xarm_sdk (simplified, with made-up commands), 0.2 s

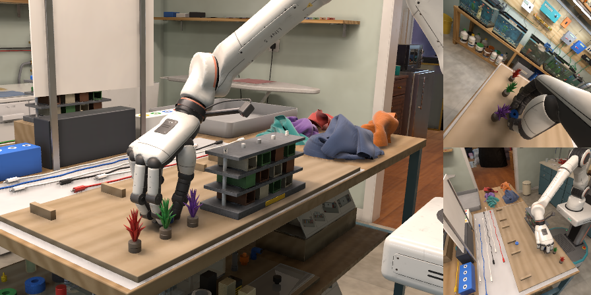R 566 298 883, 0 0 -100, 10 100 0, 18, tips 22 44 177, 34 85 178, 9 82 178, -14 57 86, -30 57 78. Base. Camera -74 975 1233, 59 -78 -23, -79 -61 3
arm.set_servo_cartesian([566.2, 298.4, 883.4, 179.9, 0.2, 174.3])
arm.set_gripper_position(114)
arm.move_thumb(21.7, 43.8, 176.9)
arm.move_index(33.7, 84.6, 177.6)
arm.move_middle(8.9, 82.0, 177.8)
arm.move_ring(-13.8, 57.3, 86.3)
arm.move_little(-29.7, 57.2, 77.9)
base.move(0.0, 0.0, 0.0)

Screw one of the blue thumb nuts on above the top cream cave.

arm.set_servo_cartesian([566.0, 299.4, 882.3, 179.6, 0.2, 174.3])
arm.set_gripper_position(21)
arm.move_thumb(22.7, 57.7, 173.9)
arm.move_index(32.9, 80.1, 176.2)
arm.move_middle(8.2, 77.4, 175.8)
arm.move_ring(-13.9, 58.2, 83.5)
arm.move_little(-29.4, 57.9, 75.8)
base.move(-0.1, 0.0, 0.0)
